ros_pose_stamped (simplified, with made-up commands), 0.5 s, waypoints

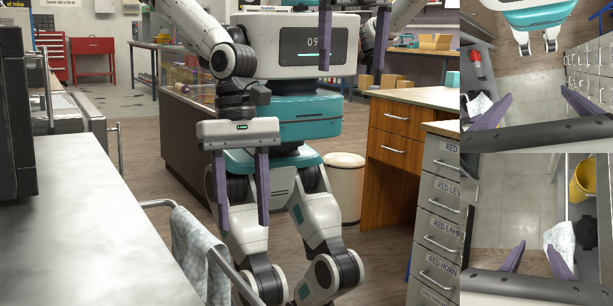R 550 -380 783, 26 -3 -97, -11 -99 0, 57. L 369 -51 1014, 0 0 -100, 0 100 0, 128. Camera 1198 -683 1091, -89 38 -26, 39 92 1
right_pose: {position: {x: 0.5501, y: -0.3800, z: 0.7833}, orientation: {x: 0.990, y: -0.052, z: 0.130, w: 0.007}}
right_gripper: {position: 0.0566}
left_pose: {position: {x: 0.3691, y: -0.0505, z: 1.0135}, orientation: {x: 0.000, y: -1.000, z: 0.000, w: 0.000}}
left_gripper: {position: 0.1280}

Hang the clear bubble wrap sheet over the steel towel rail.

right_pose: {position: {x: 0.5418, y: -0.3621, z: 0.8737}, orientation: {x: 0.990, y: -0.053, z: 0.133, w: 0.008}}
right_gripper: {position: 0.0902}
left_pose: {position: {x: 0.3689, y: -0.0503, z: 1.0134}, orientation: {x: 0.000, y: -1.000, z: 0.000, w: 0.000}}
